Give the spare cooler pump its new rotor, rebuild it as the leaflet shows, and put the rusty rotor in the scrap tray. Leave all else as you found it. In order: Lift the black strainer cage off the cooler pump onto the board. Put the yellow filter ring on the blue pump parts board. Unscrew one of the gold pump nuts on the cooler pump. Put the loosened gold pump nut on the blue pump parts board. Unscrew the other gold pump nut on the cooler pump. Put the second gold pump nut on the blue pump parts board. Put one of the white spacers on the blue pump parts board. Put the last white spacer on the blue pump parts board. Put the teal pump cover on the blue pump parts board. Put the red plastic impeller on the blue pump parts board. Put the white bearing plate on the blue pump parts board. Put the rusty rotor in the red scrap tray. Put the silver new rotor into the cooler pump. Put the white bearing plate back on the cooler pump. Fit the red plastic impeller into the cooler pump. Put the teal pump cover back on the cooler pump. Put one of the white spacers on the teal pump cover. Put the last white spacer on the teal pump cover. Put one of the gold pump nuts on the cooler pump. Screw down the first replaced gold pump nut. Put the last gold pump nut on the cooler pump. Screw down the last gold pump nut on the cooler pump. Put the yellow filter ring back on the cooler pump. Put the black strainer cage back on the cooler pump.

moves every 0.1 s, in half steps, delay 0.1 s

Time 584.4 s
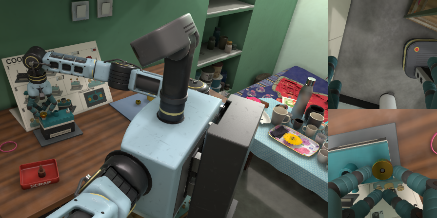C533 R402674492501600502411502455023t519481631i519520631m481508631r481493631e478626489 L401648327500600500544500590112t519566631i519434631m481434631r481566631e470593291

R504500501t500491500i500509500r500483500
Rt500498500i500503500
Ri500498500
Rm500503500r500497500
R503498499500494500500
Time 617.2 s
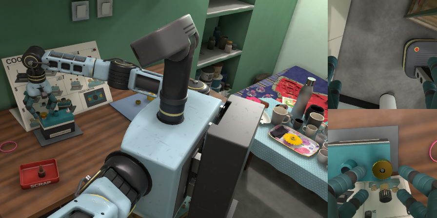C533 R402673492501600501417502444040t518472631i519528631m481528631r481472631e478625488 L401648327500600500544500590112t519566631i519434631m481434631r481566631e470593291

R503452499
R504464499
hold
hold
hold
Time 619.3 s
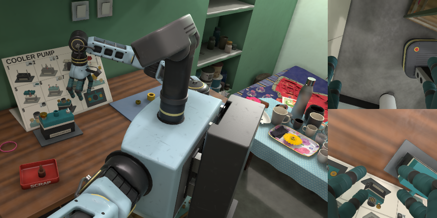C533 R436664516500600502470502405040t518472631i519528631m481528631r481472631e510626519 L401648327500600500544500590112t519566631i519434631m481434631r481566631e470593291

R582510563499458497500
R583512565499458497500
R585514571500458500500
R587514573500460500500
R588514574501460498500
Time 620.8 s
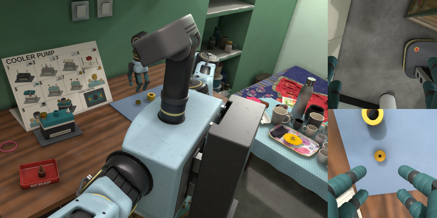C533 R490675561499600501560501420040t518472631i519528631m481528631r481472631e557624523 L401648327500600500544500590112t519566631i519434631m481434631r481566631e469593291

R527578520
R515566512
R506540502
R503518499
hold
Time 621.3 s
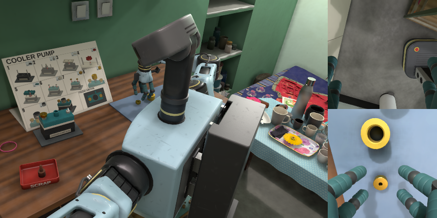C533 R495689566500600501564501423040t518472631i519528631m481528631r481472631e558626523 L401648327500600500544500590112t519566631i519434631m481434631r481566631e469593291

hold
hold
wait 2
R499498497
hold
hold
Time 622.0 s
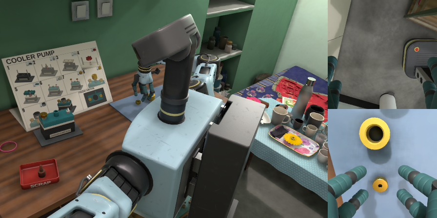C533 R495690566500600502564501423040t518472631i519528631m481528631r481472631e558626523 L401648327500600500544500590112t519566631i519434631m481434631r481566631e469593291

hold
R500504500500498500500
R500510500
R499518502498498499500
R499522502
R499522502499498502500
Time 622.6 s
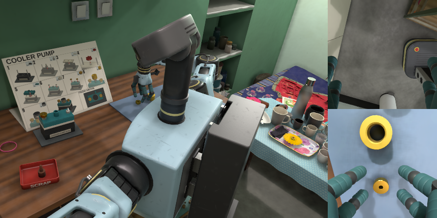C533 R495692566500600501565501424040t518472631i519528631m481528631r481472631e557626523 L401648327500600500544500590112t519566631i519434631m481434631r481566631e469593291

R499518502499498502500
hold
hold
R501500498
hold
hold
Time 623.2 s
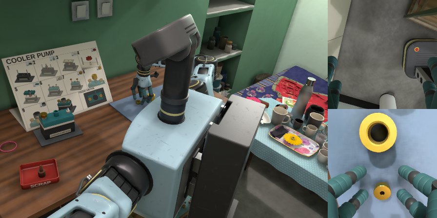C533 R494695566500600500566501425040t518472631i519528631m481528631r481472631e556627523 L401648327500600500544500590112t519566631i519434631m481434631r481566631e469593291

hold
R502500501
R502504501
R501506498
R501506498
R501506498
R501506498
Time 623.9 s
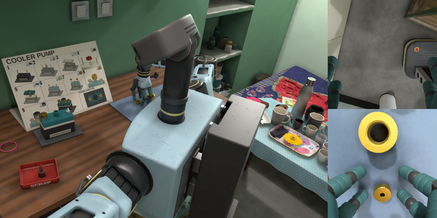C533 R494696566500600501566501425040t518472631i519528631m481528631r481472631e556627523 L401648327500600500544500590112t519566631i519434631m481434631r481566631e469593291

hold
hold
hold
R503500499t500506500i500495500m500495500r500505500
hold
Rt500506500i500495500m500495500r500505500
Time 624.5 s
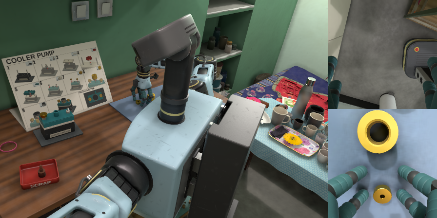C533 R494697566500600501566501425036t518475631i519527631m481526631r481474631e556628523 L401648327500600500544500590112t519566631i519434631m481434631r481566631e469593291

R502500501t500506500i500495500m500495500r500505500
Rt500506500i500495500m500495500r500505500
Rt500506500i500495500m500495500r500505500
Rt500506500i500495500m500495500r500505500
Rt500506500i500495500m500495500r500505500
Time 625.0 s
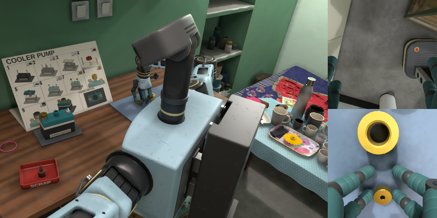C533 R494697566500600501566501425019t518484631i519519631m481520631r481481631e556628523 L401648327500600500544500590112t519566631i519434631m481434631r481566631e469593291

Rt500506500i500495500m500499500r500500499
Rt500506500i500495500r500500499
R501500498t500506500i500495500
Rt500506500i500495500m500500499
Ri500495500r500500501
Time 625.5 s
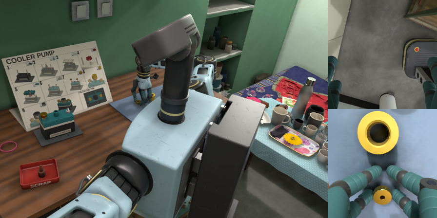C533 R494697566500600501566501425004t518493631i519512631m481519632r481480631e556628523 L401648327500600500544500590112t519566631i519434631m481434631r481566631e469593291

Ri500495500
R503496499i500495500r500500501
R503494499t500501499i500498499m500499500r500502499
R503486499t500505497i500493496m500493498r500509497
R503478499t500509495i500487493m500487495r500515494
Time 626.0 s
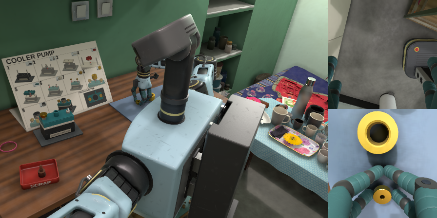C533 R494697566500600501566501425000t518495632i519509632m481519631r481481632e556628523 L401648327500600500544500590112t519566631i519434631m481434631r481566631e469593291

Rt500512494i500484491m500483493r500517493
R500488500i500485492m500484494r500516494
R500496500
hold
hold
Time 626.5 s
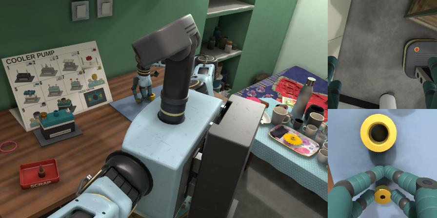C533 R494694566500600501566501425000t518497630i519508630m481518630r481483631e557627523 L401648327500600500544500590112t519566631i519434631m481434631r481566631e469593291

R501482498
R501464498
R498438495
R491422488
R474416472
R455422452500502500500
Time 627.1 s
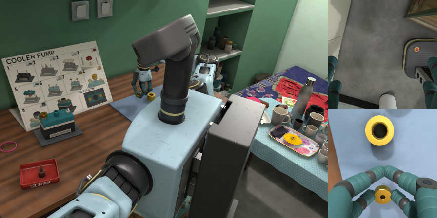C533 R494685566499600501566501425000t518497630i519508630m481518630r481483631e557626523 L401648327500600500544500590112t519566631i519434631m481434631r481566631e469593291

R435440437
R424456427500504500500
R419468423498504499500e445502510
R418472420498504499500
R419474418
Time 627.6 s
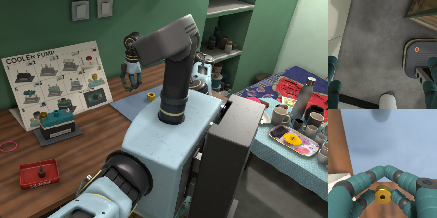C533 R479673553500600501564501423000t518497630i519508630m481518630r481483631e550626524 L401648327500600500544500590112t519566631i519434631m481434631r481566631e469593291

R421474419500504500500
R421474419
R419476418499504502500
R418478420
R418482420e419496488
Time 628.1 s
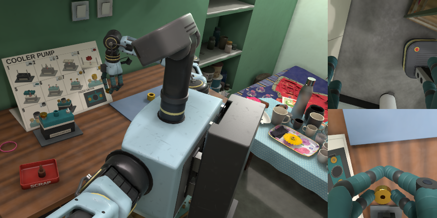C533 R461667535500600501562501422000t518497630i519508630m481518630r481483631e535627525 L401648327500600500544500590112t519566631i519434631m481434631r481566631e469593291

R418486420500502500500
R419490418
R417494418
R418498420
R424502427
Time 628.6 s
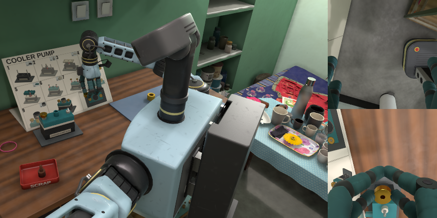C533 R441664517501600501561501421000t518497630i519508630m481518630r481483631e515626521 L401648327500600500544500590112t519566631i519434631m481434631r481566631e469593291

R433508436
R454520456
R476528477
R493524491
hold
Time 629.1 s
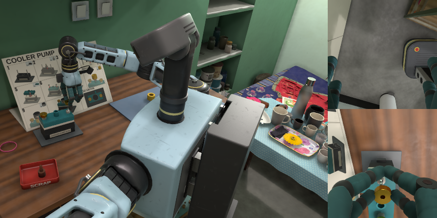C533 R428667505501600501561501421000t518497630i519508630m481518630r481483631e502627514 L401648327500600500544500590112t519566631i519434631m481434631r481566631e470593291

hold
hold
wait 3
R506498502
hold
hold
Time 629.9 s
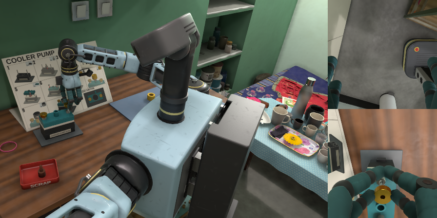C533 R427669504500600501561501421000t518497630i519508630m481518630r481483631e502628514 L401648327500600500544500590112t519566631i519434631m481434631r481566631e470593291

R502500501
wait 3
R503498503
R501500504
R501502504
R501504503
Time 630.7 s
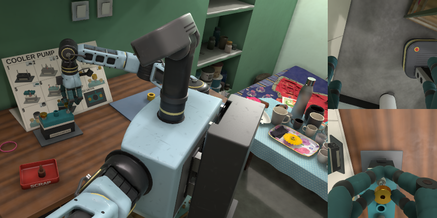C533 R428669505500600501561501421000t518497630i519508630m481518630r481483631e502628514 L401648327500600500544500590112t519566631i519434631m481434631r481566631e470593291

R504506501
R504506501
R504506501
R502504501
R502504501
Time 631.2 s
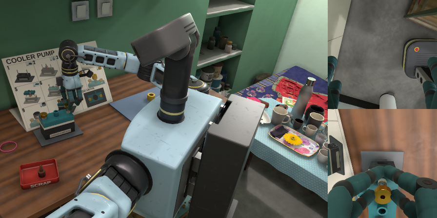C533 R427670505500600501561501421000t518497630i519508630m481518630r481483631e502629514 L401648327500600500544500590112t519566631i519434631m481434631r481566631e470593291

R502504501
R502506501
hold
R504504499
R504504499
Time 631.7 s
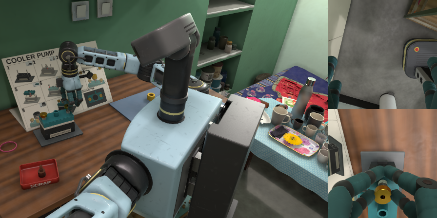C533 R427672505500600501561501421000t518497630i519508630m481518630r481483631e502629514 L401648327500600500544500590112t519566631i519434631m481434631r481566631e470593291

R504506501
R502506501i500486493
R502506501
hold
R502504501
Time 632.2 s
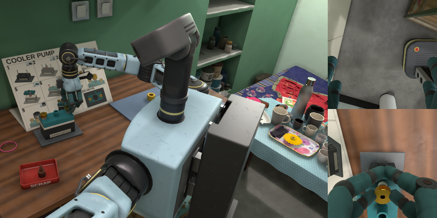C533 R427673505500600501561501421000t518499630i519507630m481516630r481484630e502630514 L401648327500600500544500590112t519566631i519434631m481434631r481566631e470593291

R503504499
R503504499
R502498501
R502498501
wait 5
R503502499
R503502499500508500500
R505500498500516500500
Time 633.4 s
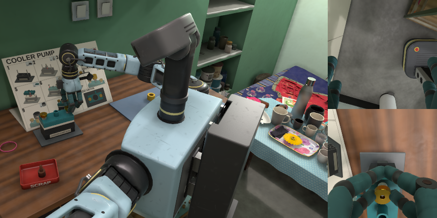C533 R427674505500600501561501421000t518499630i519507630m481516630r481484630e502630514 L401648327500600500544500590112t519566631i519434631m481434631r481566631e470593291

R506500496500528500500
R506500496500536500500
R506500496500542500500
R506500494500544500500
R505500493500544500500
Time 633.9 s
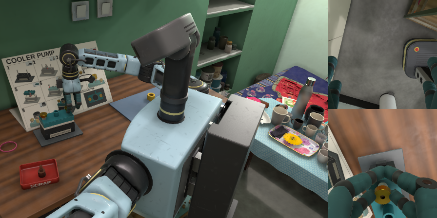C533 R428673504500600501540501408000t518499630i519507630m481516630r481484630e503630515 L401648327500600500544500590112t519566631i519434631m481434631r481566631e470593291

R505500493499544502500
R505500493499544502500
R505500493498544499500
R502500494498544499500
R502500494500544500500
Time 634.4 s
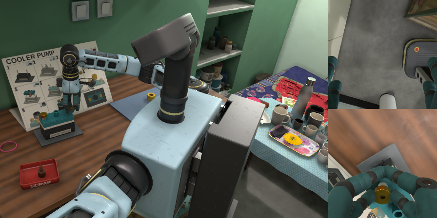C533 R429674502500600501506501400000t518499630i519507630m481516630r481484630e503631515 L401648327500600500544500590112t519566631i519434631m481434631r481566631e470593291

R502500494500544500500
R500500494500544500500
R500500494500544500500
R500500494500544500500
R500500494500544500500
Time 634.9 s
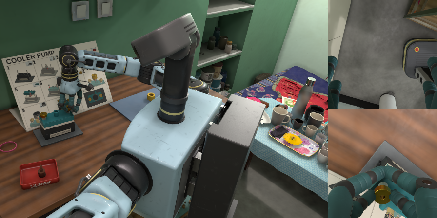C533 R428674501500600501472501404000t518499630i519507630m481516630r481484630e502632514 L401648327500600500544500590112t519566631i519434631m481434631r481566631e469593291

R500500494500544500500
R499500496499544502500
R499500496499544502500
R499500496500544500500
R498500495500544500500
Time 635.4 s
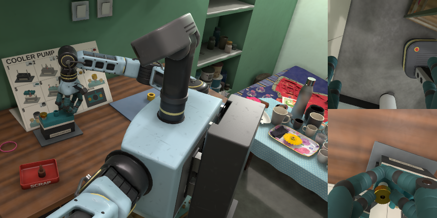C533 R428674499500600501441501419000t518499630i519507630m481516630r481484630e502632514 L401648327500600500544500590112t519566631i519434631m481434631r481566631e469593291

R498500495500544500500
R497500497500542500500
R499502497500536500500
R501500498500528500500
R500500500499518502500
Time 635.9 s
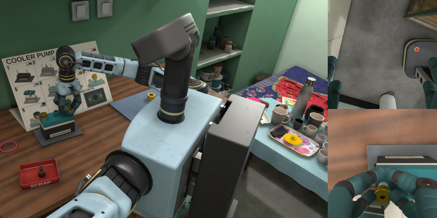C533 R427674498501600501419501441000t518499630i519507630m481516630r481484630e500633513 L401648327500600500544500590112t519566631i519434631m481434631r481566631e470593291

R502500501
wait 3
Rt500506497i500489495m500488496r500512496
Rt500494500i500500498m500497498r500503498
Rt500480502i500514501m500506501r500493501
Rt500477501i500519501m500509501r500490501
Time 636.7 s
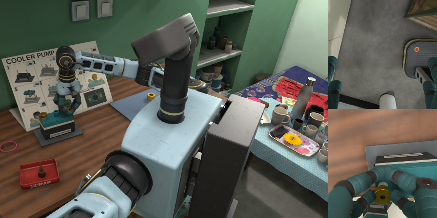C533 R426674498500600501416501446000t518497630i519507630m481517630r481484630e500633513 L401648327500600500544500590112t519566631i519434631m481434631r481566631e470593291

Rm500510501r500489501
R503500499m500507501r500493501
Rm500503500r500497500
hold
R504498501500488500500
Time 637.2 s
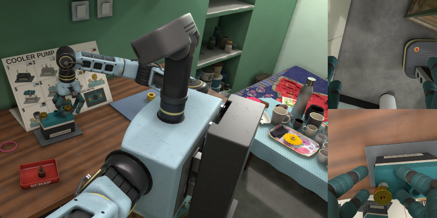C533 R426674498500600501416501446035t518474631i519525631m481526631r481474631e500633513 L401648327500600500544500590112t519566631i519434631m481434631r481566631e470593291

R507498505500470500500
R510498508500444500500
R513500511500418500500
R512500515500400500500
R511500517501392498500
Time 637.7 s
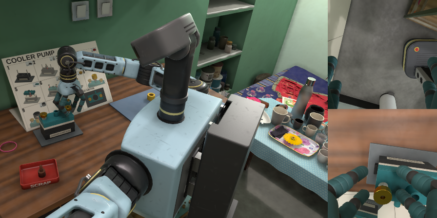C533 R428674499500600501436501423036t518474631i519526631m481526631r481474631e502633514 L401648327500600500544500590112t519566631i519434631m481434631r481566631e470593291

R509500518501388498500
R504498518500388500500
R500498517500388500500
R498498518500388500500
R496498518500388500500
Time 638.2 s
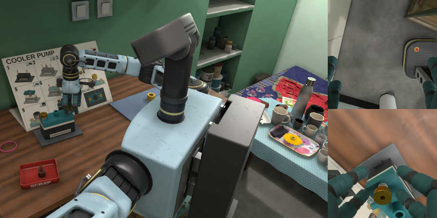C533 R429674503500600501516501401036t518474631i519526631m481526631r481474631e503631515 L401648327500600500544500590112t519566631i519434631m481434631r481566631e470593291

R492500516500388500500
R489500513500386500500
R488500511502386501500
R487498508502388501500
R485498505500388500500
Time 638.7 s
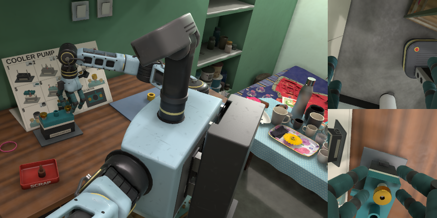C533 R426674507500600500586500449036t518474631i519526631m481526631r481474631e501630514 L401648327500600500544500590112t519566631i519434631m481434631r481566631e470593291

R485498501500388500500
R484500498499388502500
R484500497499388502500
R486500493499388502500
R488498492500398500500
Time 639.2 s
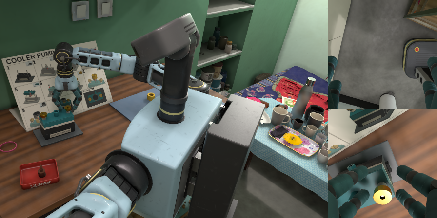C533 R422674507500600500595500533036t518474631i519526631m481526631r481474631e498628512 L401648327500600500544500590112t519566631i519434631m481434631r481566631e470593291

R493498491502416501500
R496498494502442501500
R499498497499470502500
hold
hold
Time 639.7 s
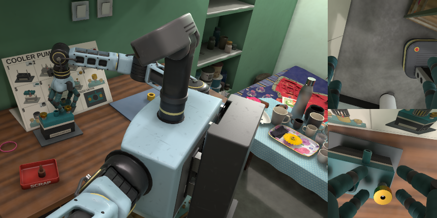C533 R419674505500600500562500578036t518474631i519526631m481526631r481474631e496627510 L401648327500600500544500590112t519566631i519434631m481434631r481566631e470593291

R504500501
hold
Rt500505500i500495500m500495500r500505500
hold
Rt500505500r500505500
Rt500505500i500495500m500495500r500505500
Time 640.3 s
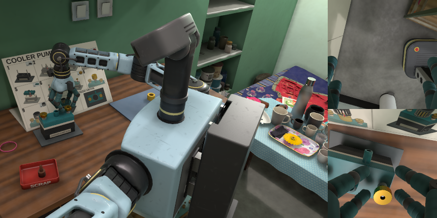C533 R419674505500600500560501580030t518478631i519523631m481524631r481476631e496627510 L401648327500600500544500590112t519566631i519434631m481434631r481566631e470593291

Rt500505500i500495500m500495500r500505500
Rt500505500r500505500
Rt500505500i500495500m500501500r500501500
Rt500505500i500495500m500501500
Rt500505500
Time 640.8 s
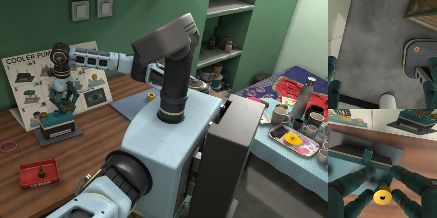C533 R419674505500600500560501580016t518485631i519517631m481520631r481480632e496627510 L401648327500600500544500590112t519566631i519434631m481434631r481566631e470593291

Rt500505500i500495500
Rt500505500i500495500
Rt500505500
Rt500505500i500495500
Ri500495500
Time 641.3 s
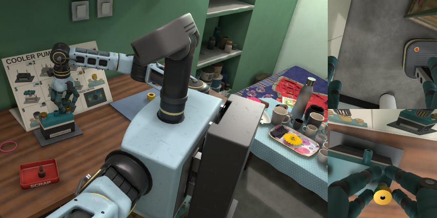C533 R419674505500600500561501580002t518492631i519510631m481521631r481480631e496627510 L401648327500600500544500590112t519566631i519434631m481434631r481566631e470593291

Ri500495500
Rt500502499i500497499m500496499r500504499
Rt500505497i500493496m500491497r500510497
Rt500509495i500487493m500485495r500515495
R504500501500506500500t500510495i500485492m500483494r500517494
R505498504500514500500r500517493
